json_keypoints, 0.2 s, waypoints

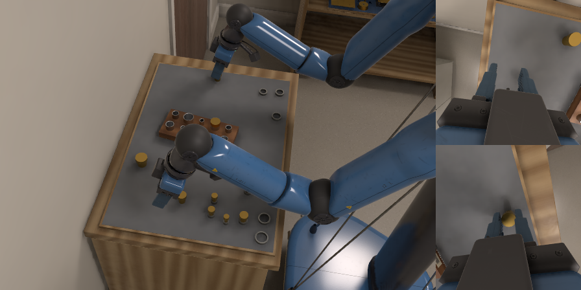R 575 -301 46, 24 -3 -97, -15 -99 0, 25. L 628 216 113, 34 0 -94, 0 -100 0, 40. Base. Camera 435 811 1070, 7 -62 -78, -99 -16 4
{"right": {"points": [546.2, -297.4, 162.8, 578.1, -279.1, 46.4, 571.3, -323.5, 46.2]}, "left": {"points": [587.2, 215.4, 225.4, 628.2, 185.7, 112.5, 628.4, 246.0, 112.8]}, "base": [0.0, 0.0, 0.000]}

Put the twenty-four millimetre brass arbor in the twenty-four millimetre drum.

{"right": {"points": [546.4, -294.0, 187.1, 578.5, -281.2, 70.9, 572.9, -315.7, 70.8]}, "left": {"points": [587.2, 215.5, 225.4, 628.2, 185.7, 112.5, 628.4, 246.1, 112.8]}, "base": [-0.1, 0.2, 0.000]}
